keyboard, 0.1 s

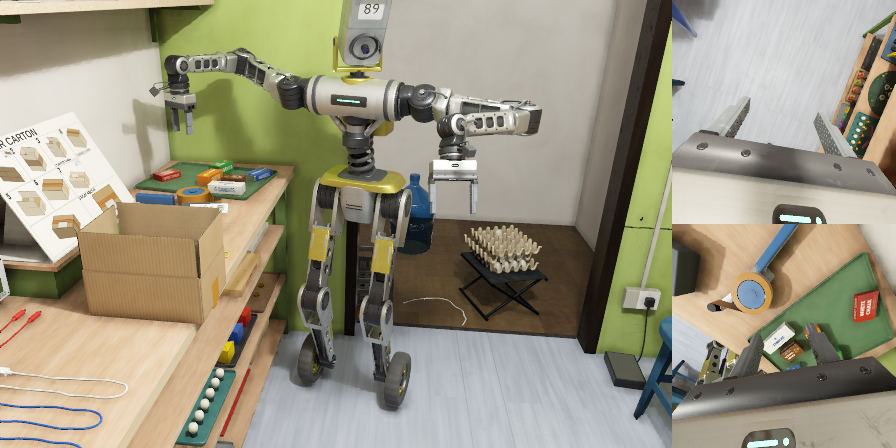R -509 428 1857, 0 100 0, -77 0 64, 60. L 300 495 1308, 1 91 -42, -100 -1 -5, 90. Base. Camera 675, 1 38 92, 100 -1 0

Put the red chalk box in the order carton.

R> a2 f2 w3
